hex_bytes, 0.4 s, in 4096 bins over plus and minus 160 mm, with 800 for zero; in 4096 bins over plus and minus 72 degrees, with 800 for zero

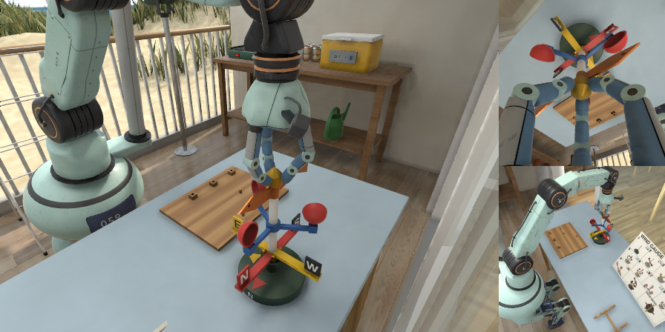R 34 234 374, 0 100 0, -95 0 30, 20, tips 0 -19 146, 15 9 146, -15 9 146. Base. Camera 1240, -1 51 86, 100 2 0

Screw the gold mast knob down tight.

7F87F9800800800800D6E8007468498DF87886E738896875800800800
